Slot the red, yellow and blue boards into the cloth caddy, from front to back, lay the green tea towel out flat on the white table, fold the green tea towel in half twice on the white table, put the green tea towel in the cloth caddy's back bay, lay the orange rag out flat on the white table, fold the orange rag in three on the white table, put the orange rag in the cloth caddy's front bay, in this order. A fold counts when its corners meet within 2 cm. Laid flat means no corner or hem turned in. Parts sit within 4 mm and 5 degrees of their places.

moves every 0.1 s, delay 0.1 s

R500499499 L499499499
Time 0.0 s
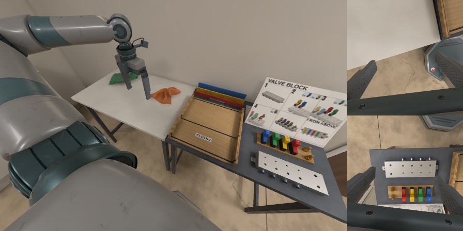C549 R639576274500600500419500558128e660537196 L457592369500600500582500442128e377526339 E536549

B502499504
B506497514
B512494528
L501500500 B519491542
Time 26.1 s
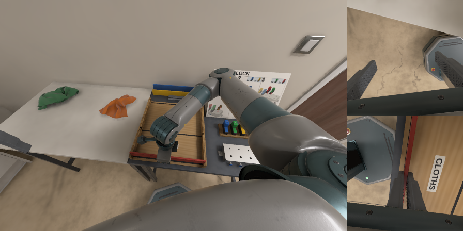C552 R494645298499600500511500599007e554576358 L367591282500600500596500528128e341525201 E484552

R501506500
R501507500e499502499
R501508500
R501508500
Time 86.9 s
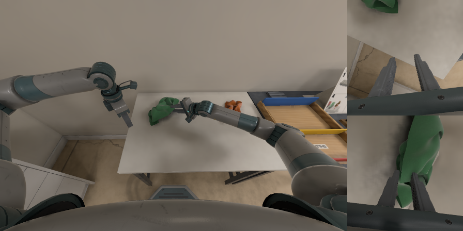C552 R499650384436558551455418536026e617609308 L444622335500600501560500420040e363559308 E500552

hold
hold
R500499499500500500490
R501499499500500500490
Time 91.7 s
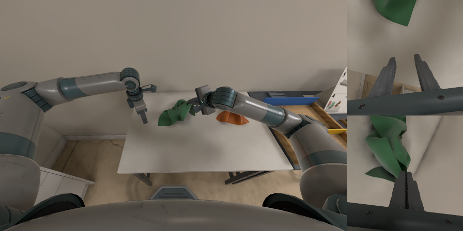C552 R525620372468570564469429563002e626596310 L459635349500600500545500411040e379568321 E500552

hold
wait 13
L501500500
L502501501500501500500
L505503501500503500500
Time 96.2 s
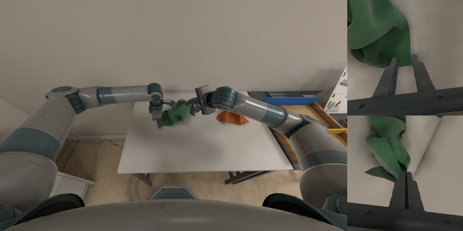C552 R525620372468570564469429563002e626596310 L479657356500600501503501400026e399579330 E500552

L499503497499500500495
hold
L499503497499500500495
hold
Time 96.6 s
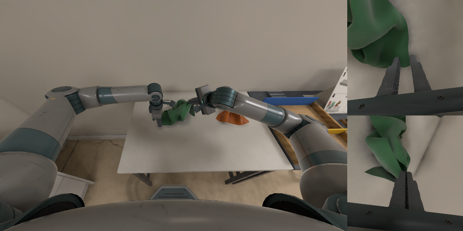C552 R525620372468570564469429563002e626596310 L479657356500600501503501400018e399579330 E500552

L499503497499500500495
hold
L499503498499500500495
hold
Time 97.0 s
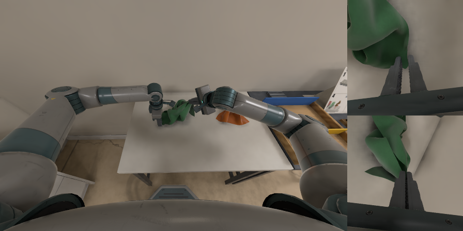C552 R525620372468570564469429563002e626596310 L479657356500600501503501400008e398579330 E500552

L499503498499500500497
hold
L499503497500500500497
hold
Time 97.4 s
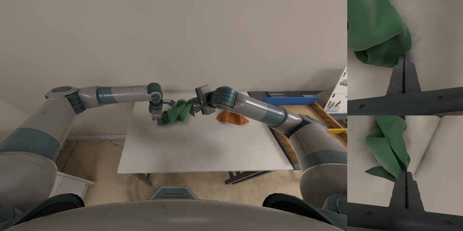C552 R525620372468570564469429563002e626596310 L479657356501600500503500400000e398579330 E500552

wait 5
L500501498
L500498498
L500494498
L500488499
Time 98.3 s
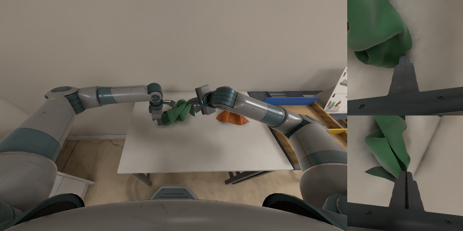C552 R525620372468570564469429563002e626596310 L479657356500600501503501400000e398579330 E500552

L500483500
L499482500
L499483499
L499488499
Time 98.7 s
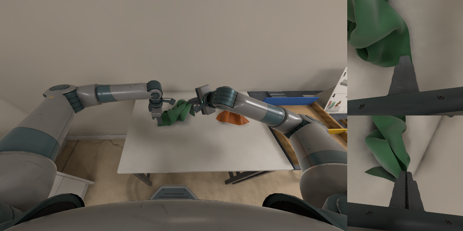C552 R525620372468570564469429563002e626596310 L479653356501600501503501400000e398577330 E500552

L499492498
L500495499
L500497499
hold
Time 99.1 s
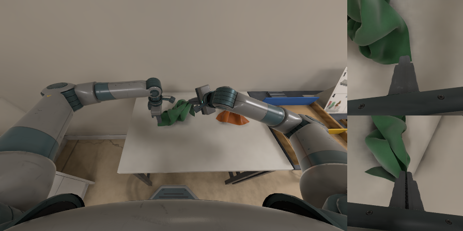C552 R525620372468570564469429563002e626596310 L479650356500600501503501400000e398576330 E500552

hold
L500499500500500500540
L500499501500500500540
L500501504500500500540
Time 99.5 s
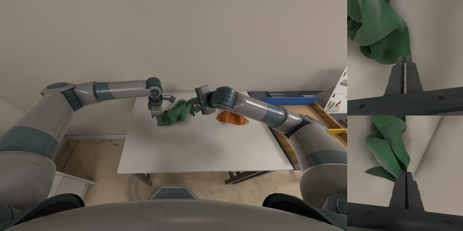C552 R525620372468570564469429563002e626596310 L479650356500600500503500400021e398575331 E500552

L500503507500500500517
L501506509
L501509510500501500500
L501512508
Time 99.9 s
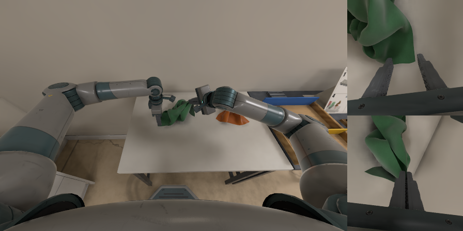C552 R525620372468570564469429563002e626596310 L479651359500600500503500400054e399576331 E500552

L501514505
L500514502
L500512500
L500508499
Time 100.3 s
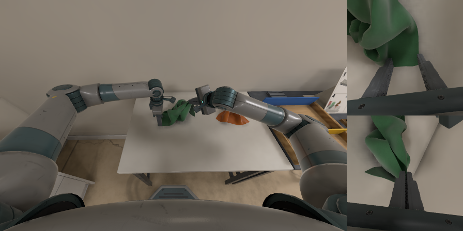C552 R525620372468570564469429563002e626596310 L480656360500600500502500400054e400578331 E500552

L500505499500500500500
hold
hold
hold
hold
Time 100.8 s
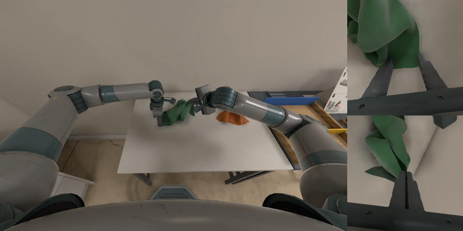C552 R525620372468570564469429563002e626596310 L480657361500600500502500400054e401579331 E500552

hold
L499502499500500500497
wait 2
L499501499500500500508
hold
L499502499500500500497
hold
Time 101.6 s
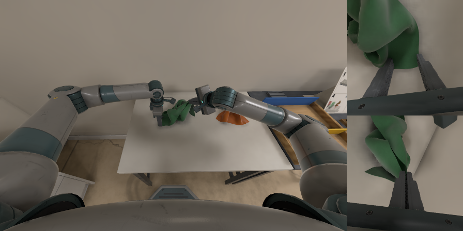C552 R525620372468570564469429563002e626596310 L480657361500600500502500400051e400579331 E500552

L499502499500500500497
hold
L499501499500500500497
hold
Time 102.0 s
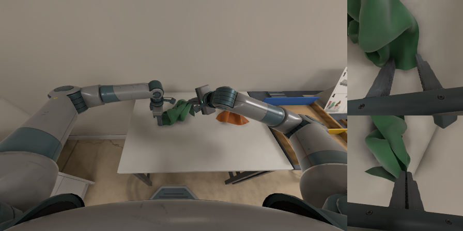C552 R525620372468570564469429563002e626596310 L480657361500600500502500400042e400579331 E500552

L499501499500500500497
hold
L499502499500500500497
hold
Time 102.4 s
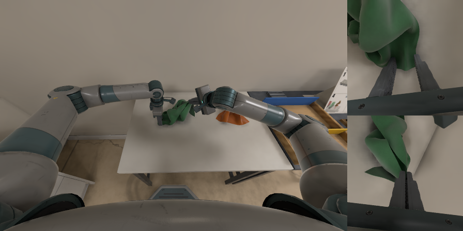C552 R525620372468570564469429563002e626596310 L480657361500600500502500400036e400579331 E500552

L499501498500500500497
hold
L499502498500500500497
hold
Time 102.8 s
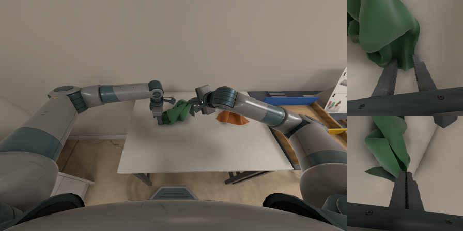C552 R525620372468570564469429563002e626596310 L480657361500600500502500400030e400579331 E500552

L500502499500500501497
hold
L500501499499500500497
hold
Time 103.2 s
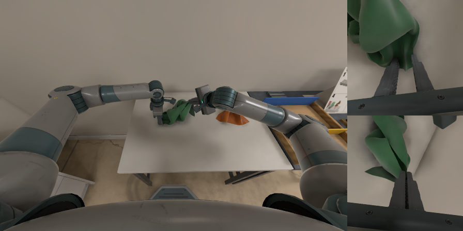C552 R525620372468570564469429563002e626596310 L480657361500600500502500400025e401579331 E500552

L499502499500500500497
hold
L499502498500500500497
hold
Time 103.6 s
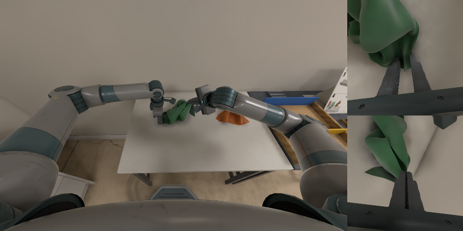C552 R525620372468570564469429563002e626596310 L480657361500600500502500400019e401579331 E500552

L499501498500500500497
hold
L499502498500500500497
hold
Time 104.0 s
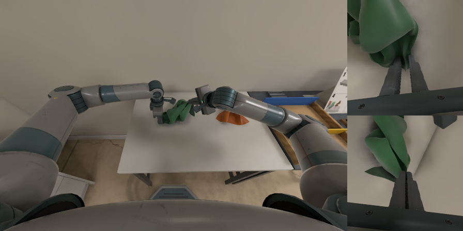C552 R525620372468570564469429563002e626596310 L480657361500600500502500400014e401579331 E500552

L499502499500500500497
hold
L499501499500500500497
hold
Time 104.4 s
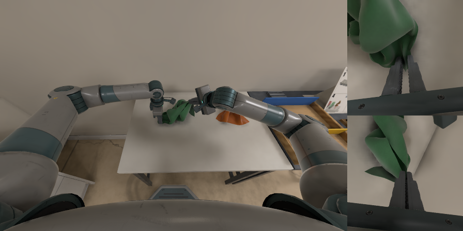C552 R525620372468570564469429563002e626596310 L480657361500600500502500400008e401579331 E500552

L499502499499500500497
hold
hold
hold
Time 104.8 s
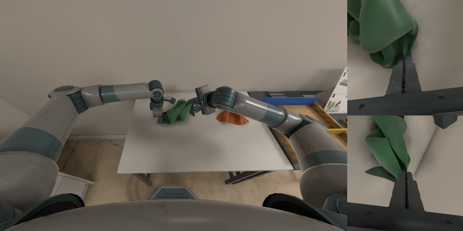C552 R525620372468570564469429563002e626596310 L480657361500600500502500400003e401579331 E500552

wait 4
R499499499 L499500499
R498499499499501500500 L498498499
L497493499
R499499499499502499500 L496488499e498491502
R500498498499503499500 L495481499501499500500
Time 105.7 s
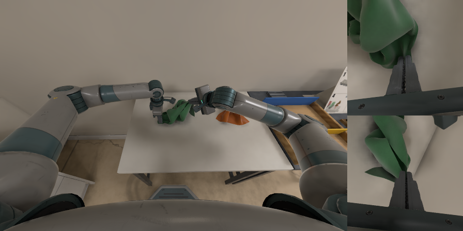C552 R525620372468571563469429564002e625596310 L479657361500600499502499400003e400579331 E500552

R500498497499504499500 L494477498
R500497497498505499500 L492473498
R499496497498505499500 L491471499
R499496497497506499500 L489469500502500501500
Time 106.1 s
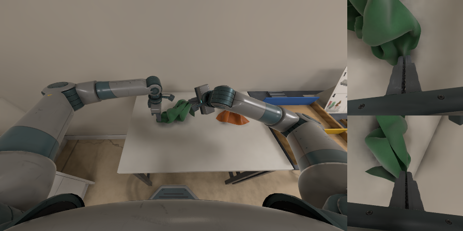C552 R525620371471572564471430565002e624596312 L478650360500600500503500400003e398575331 E500552

R499497496497508499500 L488468502504500501500
R499497495496510499500 L486467503508500501500
R499497494495512498500 L485468504511500500500
R499497495495513498500 L484468504512500500500
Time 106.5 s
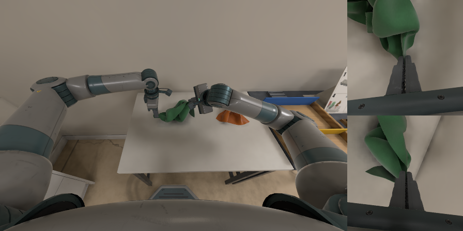C552 R525619370477574563475433570002e619596315 L474641361499600504503504400003e394569330 E500552

R499497495495514498500e477496517 L484468504512500500500
R499497495495513499500e480490517 L484468505512500501500
R499497494495513499500e483483518 L485468505513500501500
R500497494495512499500e485482518 L486469505512500501500
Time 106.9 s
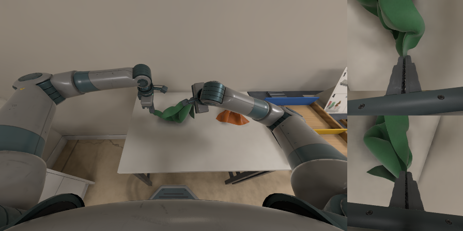C552 R525619369487578561485437576002e613596320 L469631363499598518503518402003e388564328 E500552

R500498494496511499500e486483516 L487471504511500500500
R500498495496509499500 L489475504509500500500
R499498495497507499500e491486511 L492480502507500500500
R500498496498505499500e495486509 L494486502505500500500
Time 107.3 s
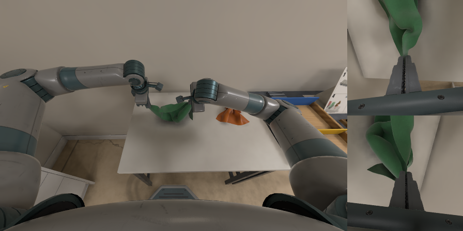C552 R525618368495581559494441581002e608590325 L465622364499595530503530405003e383559325 E500552

R500498497499504500500 L496490501
R500499498499502500500e500491504 L498495500502500500500
hold
hold
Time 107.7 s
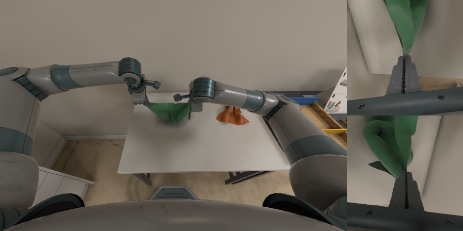C552 R525618367499582557497443582002e607587327 L463619365499594534503534406003e381557324 E500552

L500499499
hold
hold
hold
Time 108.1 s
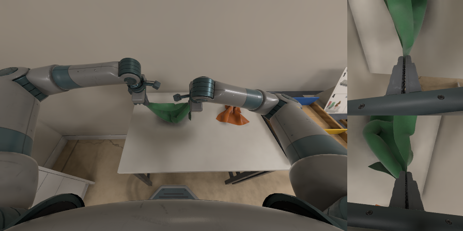C552 R525618367499582557497443582002e607586328 L463618365499594534503534406003e381557324 E500552

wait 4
R500500498e503497500 L501500497
R500501497501499500500e505493500 L501501495500499500500
R500504496502496501500e510492498 L501503492499498500500
R500507494502494501500 L501504488498497500500
R499511492503492501500e517499492 L501507483497496500500
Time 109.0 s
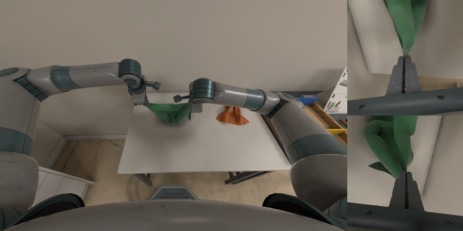C552 R524619367498582558496442582002e608585328 L463619364499594534504534406003e381558324 E500552

R498513490504490501500 L501509479496495500500
R497517488505487502500 L501512475496494499500
R497519487506486502500 L501513472495493499500
R497521487506485502500 L501514471495492499500
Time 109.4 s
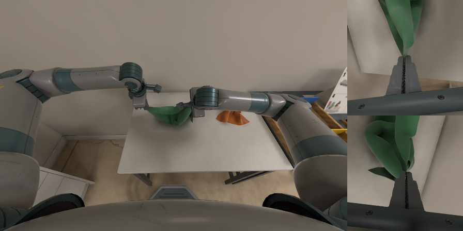C552 R524623364491579560489439578002e613585325 L464622359497595530508531405003e382560324 E500552

R497521487506484502500 L501514470495492500500
R497522487506484502500e525519472 L501514470495492500500e503509501
R496522486506484502500 L501515470495492499500
R495523485506486502500 L501515470495492499500
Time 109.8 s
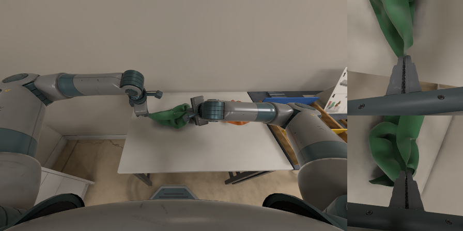C552 R523630361479575563478434571002e621590317 L464627350496597525517526405003e383563324 E500552

R495522485506487502500 L501516470495492499500
R494521485505488502500 L501515471496492499500
R493520485505490503500e512523473 L501514472496492499500
R492516486504491503500e505542463 L501512476497493499500
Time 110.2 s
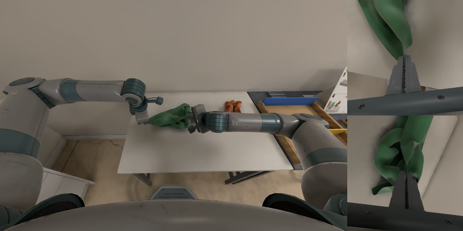C552 R521637356468570563469429563002e627595309 L464632341495598520525521406003e383567324 E500552

R494513489503493502500e498560452 L501509479498494500500
R495510491503495502500e491566446 L501508482498495500500
R498511492503496501500e485566442 L502507483499496500500
R497514490503495501500e480566435 L502509480498495499500
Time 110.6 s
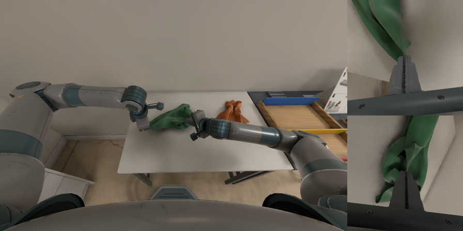C552 R519642353461568562465426558002e628610297 L465635334494598517532518407003e384570324 E500552

R496517489504494502500e479560434 L503511476498494499500
R496519488504494502500e483547441 L503513475498493499500
R496518488504494502500e489532452 L503513476498493500500
R496515490504495501500 L502512479498494500500
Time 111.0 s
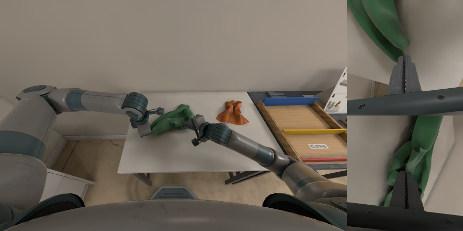C552 R517647350455565561463424554002e622629277 L466639328494599515538516409003e385574324 E500552

R496512492503495501500 L501510482498495500500
R497508494502496501500 L501507487
R498505495501497501500 L500504491
L500502494500499499500
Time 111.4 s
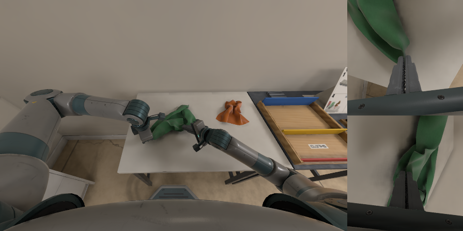C552 R516652347451562561461422549002e622633269 L466642322493599513543514411003e387578324 E500552

hold
hold
hold
L500499499
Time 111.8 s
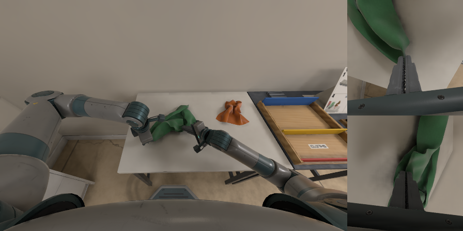C552 R516652347450562560461421548002e622633268 L466643321494599512544514411003e386579323 E500552

hold
R500499499501500500516
hold
hold
hold
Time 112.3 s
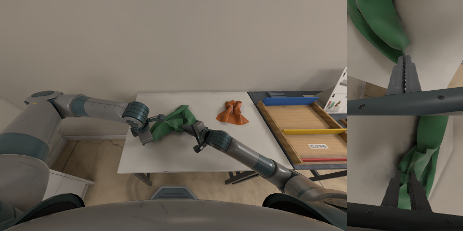C552 R516652347450562561461421548018e622633268 L466643321494599512544514411003e386579323 E500552

hold
hold
R499499499e495504498
R498499498
R496499497e489509495
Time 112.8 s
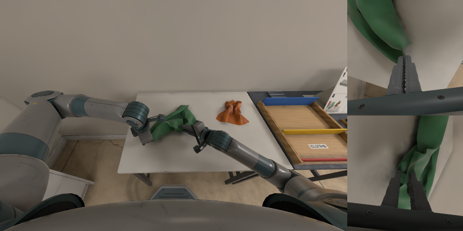C552 R516652347450561561461421548018e622633267 L466643321494599512544514411003e386579323 E500552

R494498496e487511494
R494497495e485513492
R494496495e484512492
R495497496e485511492
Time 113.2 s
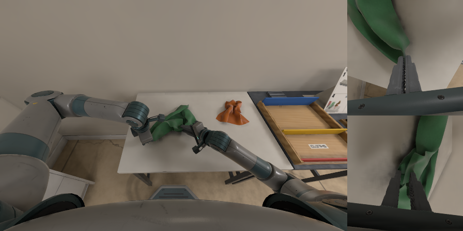C552 R515652346450562561461421548018e619636265 L466643321494599512544514411003e386579323 E500552

R496498497
hold
hold
hold
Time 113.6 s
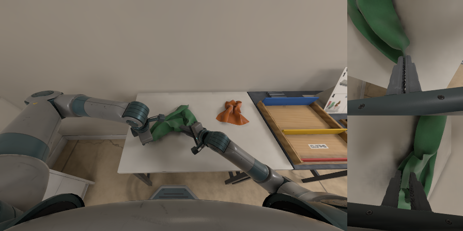C552 R513652345450561561461421548018e615639263 L466643321494599512544514411003e386579323 E500552

hold
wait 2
R500499499500500500482
hold
hold
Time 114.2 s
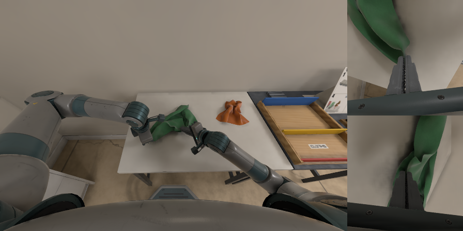C552 R513652345450561561461421548002e615640263 L466643321494599512544514411003e386579323 E500552

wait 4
R500497500 L500498501
R501495500499501499500 L499497502
R502492502 L499495506501502501500
R502490503499502499500 L499493509501503501500
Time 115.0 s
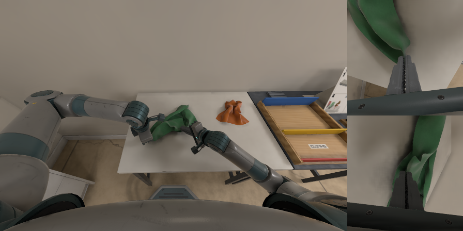C552 R513651345450562561461421548002e615640263 L466643321494599512544514411003e386579324 E500552

R503487505498503499500 L499490513502505501500
R504483506497504498500 L499487516502506501500
R506478507497504497500e488499523 L498484520502507501500
R507475508496505497500 L496482524503508501500
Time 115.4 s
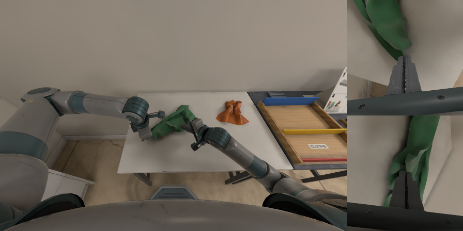C552 R515647347453564561462423551002e614639267 L466640326494599515539516409003e386576324 E500552

R507472510496505497500 L496481527503509501500
R507471511496506497500 L497479529503509501500
R507469512496506497500 L498478530503509501500
R508469513496506497500 L497477529503509501500
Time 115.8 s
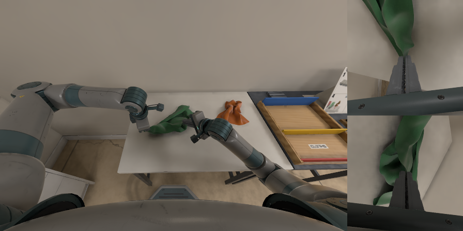C552 R517638350459568561462427557002e609638276 L465634334494598518530519407003e384570324 E500552

R508469514495508497500 L497476527505508501500
R509469514494511497500e482480548 L497475526506508501500
R509469513493512497500e484473553 L497473525507507501500
R509469514492513497500e488466555 L497472525507507501500e496479500
